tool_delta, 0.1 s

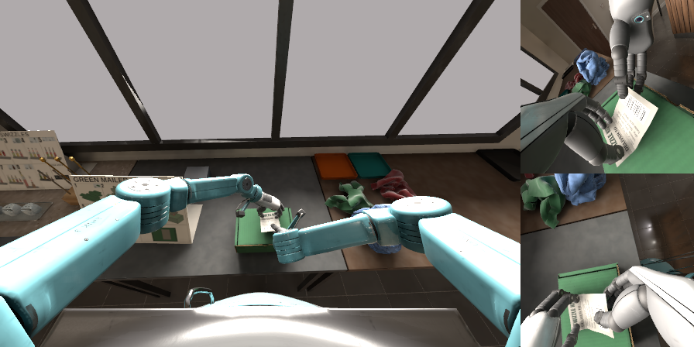R 58 620 269, -40 54 74, 51 80 -31, 18, tips 15 31 124, 21 65 125, 4 63 125. L 38 652 344, 0 100 0, -100 0 -3, 42, tips 15 -18 124, 22 -75 125, 4 -75 125. Base. Head 0 49. Camera 1600, 0 75 66, 100 0 0

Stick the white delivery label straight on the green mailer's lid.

R500500500500500500499t500501500i500500501m500500500 L500500504500500500499t500500500i500500500m500501500 B500500500
